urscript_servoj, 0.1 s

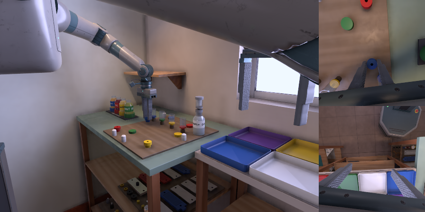R joints 54 51 -47 114 -105 110 -128, 541 -325 252, 0 0 -100, 0 100 0, 128. L joints 85 57 -122 100 79 -55 59, 537 410 53, 0 0 -100, -21 98 0, 33. Torso joints 838. Base. Camera 133 -619 374, 41 88 -23, 90 -43 -3
servoj([0.9441, 0.8897, -0.8217, 1.9951, -1.8384, 1.9272, -2.2310]) # right
rq_move(0) # right
servoj([1.4783, 0.9989, -2.1296, 1.7431, 1.3755, -0.9539, 1.0384]) # left
rq_move(189) # left
set_torso([0.838])
set_base([0.000, 0.000, 0.0000])

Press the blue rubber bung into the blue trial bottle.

servoj([0.9443, 0.8900, -0.8214, 1.9962, -1.8379, 1.9277, -2.2301]) # right
servoj([1.5869, 1.0746, -2.1338, 1.8108, 1.4289, -1.0350, 0.9896]) # left
rq_move(201) # left
set_base([0.000, 0.000, -0.0003])
